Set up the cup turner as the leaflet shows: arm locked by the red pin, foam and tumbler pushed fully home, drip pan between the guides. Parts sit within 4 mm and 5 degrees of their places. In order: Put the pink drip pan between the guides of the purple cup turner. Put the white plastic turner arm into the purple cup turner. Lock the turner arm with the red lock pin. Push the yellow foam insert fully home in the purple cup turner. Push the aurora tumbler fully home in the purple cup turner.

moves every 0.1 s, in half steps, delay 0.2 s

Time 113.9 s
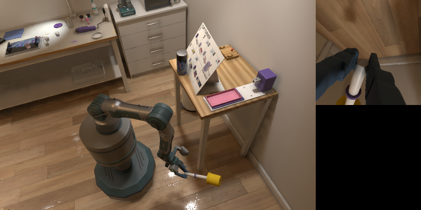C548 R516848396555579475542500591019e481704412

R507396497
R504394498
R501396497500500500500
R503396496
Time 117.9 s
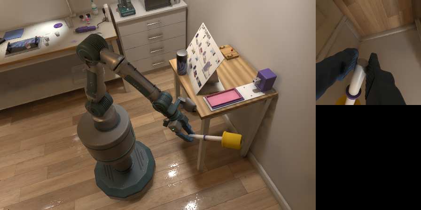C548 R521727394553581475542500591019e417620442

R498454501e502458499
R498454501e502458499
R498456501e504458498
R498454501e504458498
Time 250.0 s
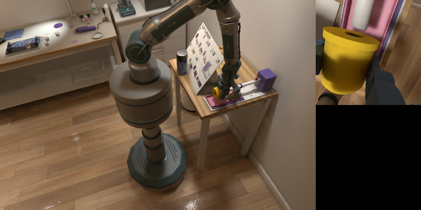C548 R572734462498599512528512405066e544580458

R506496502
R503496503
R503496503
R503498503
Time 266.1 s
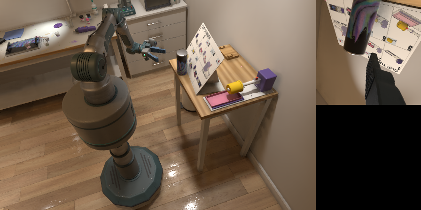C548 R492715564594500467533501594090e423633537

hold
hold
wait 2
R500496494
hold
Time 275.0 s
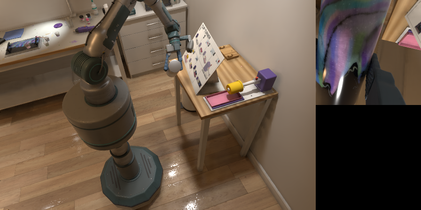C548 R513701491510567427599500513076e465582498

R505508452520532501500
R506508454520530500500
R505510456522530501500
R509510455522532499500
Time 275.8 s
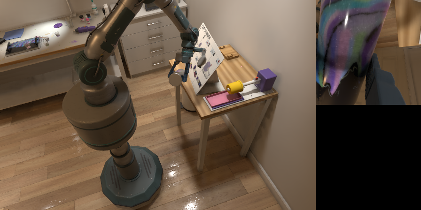C548 R517706472482586453595503468076e476576476

R515512462519532492500
R517512465518532491500
R518514467518532492500
R520516468518532491500
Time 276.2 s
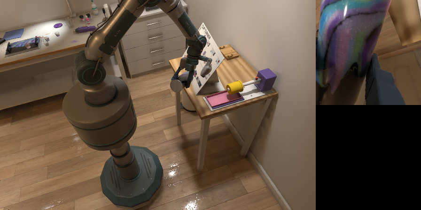C548 R520710464477593470585504447076e480574465

R522516469517532490500
R525516470515532490500
R526518472515532489500
R528520474514532489500
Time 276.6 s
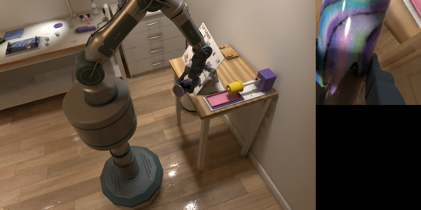C548 R525714458478597488571507429076e483574455

R530520475513532488500
R532522479513532487500
R529522483512532486500
R518512490508520491500
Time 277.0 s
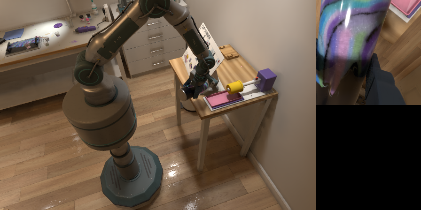C548 R531719452485599502553510415076e487576446

hold
hold
hold
hold
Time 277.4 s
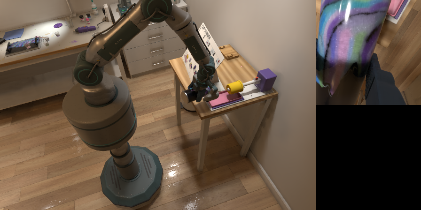C548 R535722450490599508543511410076e489578442

hold
R496496504
hold
hold
hold
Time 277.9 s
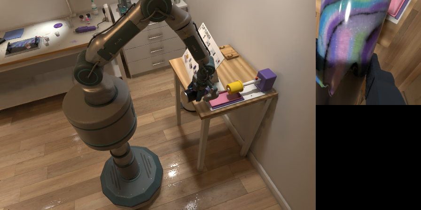C548 R534722451490599508543511410076e488578442

E502500
E518502
E548504
E581507
E605509
E610510
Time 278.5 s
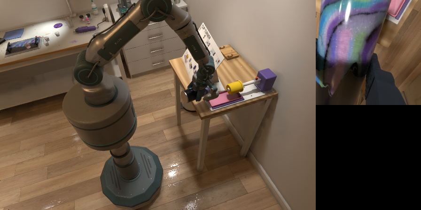C548 R534722451490599508543511410076e488578442

E595508
E563505
hold
hold
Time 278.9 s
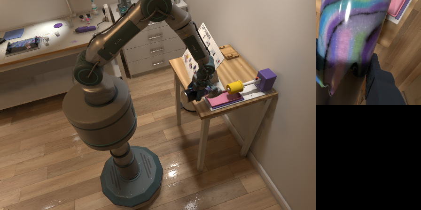C548 R534722451490599508543511410076e488578442

hold
hold
hold
hold
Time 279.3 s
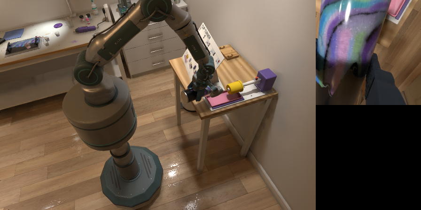C548 R534722451490599508543511410076e488578442

R506506502503504499500
R516516502503508497500
R526528504506514496500
R535534504507516494500
R538532506507518492500
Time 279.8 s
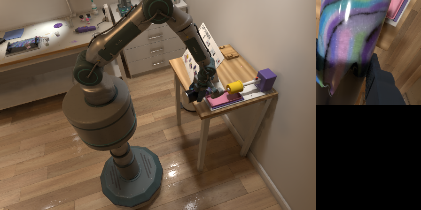C548 R537724451492599509539512409076e490580442

R538526507504516493500
R537520509503508495500
R536516512
R536508514500500498500
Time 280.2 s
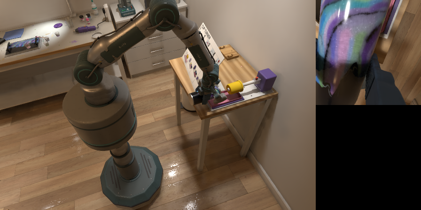C548 R545732452497599514529514405076e495587441

R534504515
R528500514
R518500510
R509498504
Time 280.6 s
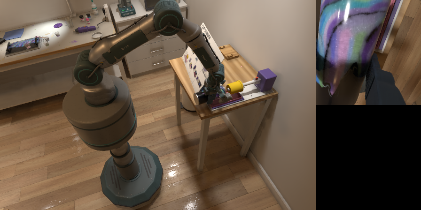C548 R553734455498599514529514405076e498593442

hold
hold
hold
R500496502
R505496503
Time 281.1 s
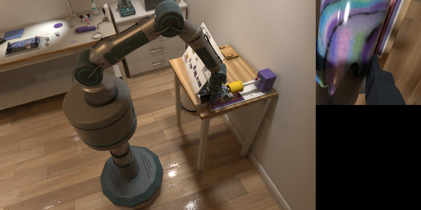C548 R555735456498599514529514405076e499595443

R507496504
R509496504
R509496504
R509494504
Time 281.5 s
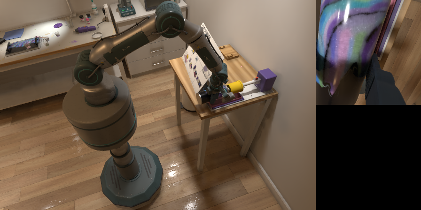C548 R557735456498599514529514405076e499595443

R507494504
R509494504
R509496506
R507496506
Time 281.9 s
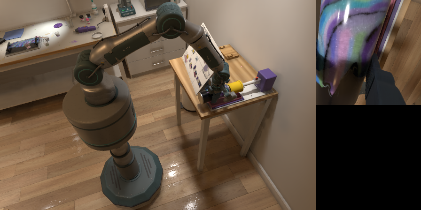C548 R559735457498599514529514405076e500597443

R505496503
R505494503
R505496503
R503496503
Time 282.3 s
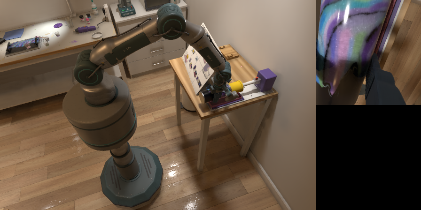C548 R561735458498599514529514405076e500598444

R503496503
R505494505
R507496506
R509496506
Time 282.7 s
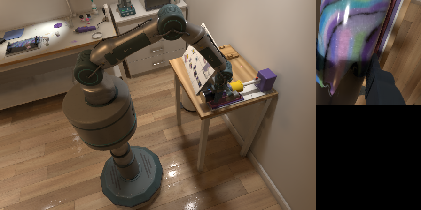C548 R562735458498599514529514405076e501599444

R509494504
R509494504
R507496506
hold
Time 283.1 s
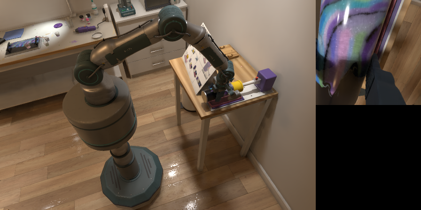C548 R565734459498599514529514405076e501600444

hold
hold
hold
R504494501
R507494504
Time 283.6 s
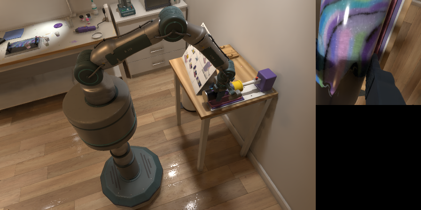C548 R566735459498599514529514405076e501601445

R509496504
R507496506
R507494504
R509494504
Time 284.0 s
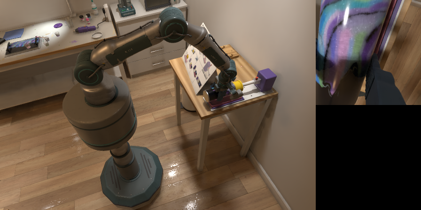C548 R568735460498599514529514405076e502602445

R509496504
R509496504
R507496504
R507494504
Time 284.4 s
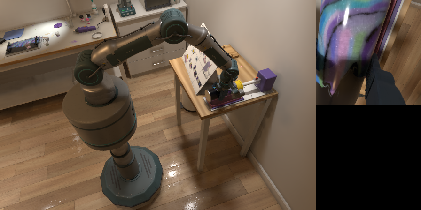C548 R570734461498599514529514405076e503604445

R509494506
R509494506
R509496504
R509496504
